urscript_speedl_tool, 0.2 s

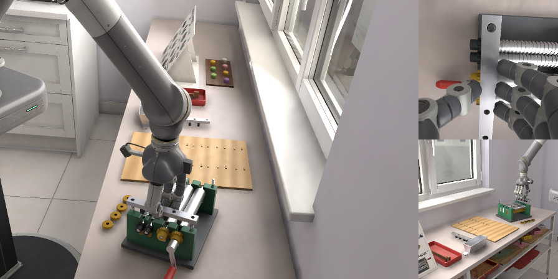R -44 696 767, -1 100 0, 29 0 96, 15, tips 0 -20 175, 30 18 178, 0 18 178, -30 18 178. Base. Camera 858, 6 54 84, 99 -10 0

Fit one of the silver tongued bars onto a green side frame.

speedl(in_tool([0.002, -0.002, 0.020, 0.00, 0.00, 0.00]), a=5)
rq_move(255)
set_thumb([0.000, 0.000, 0.000])
set_index([0.000, 0.000, 0.000])
set_middle([0.000, 0.000, 0.000])
set_ring([0.000, 0.000, 0.000])
set_base([0.000, 0.000, 0.00])
